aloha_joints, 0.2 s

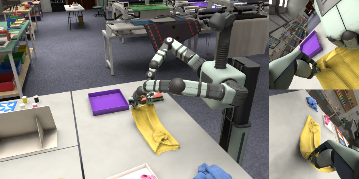R joints 134 51 28 120 22 -16 -99, 423 -195 99, 1 -7 -100, 27 96 -6, 0, tips 13 33 103, 14 46 104, 6 37 53, -8 36 47. L joints 102 -7 62 66 26 -11 -66, 543 -173 101, 1 -7 -100, -46 89 -7, 0, tips 12 -32 104, 14 -46 105, 6 -37 53, -8 -36 47. Torso joints 709. Base. Camera 734 1169 893, -13 -89 -44, -99 16 -3
[1.784, -0.120, 1.076, 1.143, 0.455, -0.196, -1.147, 0.00, 0.012, -0.032, 0.104, 0.014, -0.046, 0.105, 0.006, -0.037, 0.053, -0.008, -0.036, 0.047, 2.334, 0.892, 0.494, 2.093, 0.389, -0.284, -1.728, 0.00, 0.013, 0.033, 0.103, 0.014, 0.046, 0.104, 0.006, 0.037, 0.053, -0.008, 0.036, 0.047, 0.709, 0.000, 0.000, 0.000]

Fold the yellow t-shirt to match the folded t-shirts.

[1.828, -0.056, 1.095, 1.228, 0.455, -0.187, -1.136, 0.00, 0.014, -0.043, 0.099, 0.016, -0.035, 0.100, 0.006, -0.037, 0.053, -0.008, -0.035, 0.048, 2.389, 0.866, 0.519, 2.136, 0.418, -0.283, -1.659, 0.00, 0.014, 0.042, 0.100, 0.015, 0.037, 0.100, 0.006, 0.037, 0.053, -0.008, 0.035, 0.047, 0.709, 0.000, 0.000, 0.000]
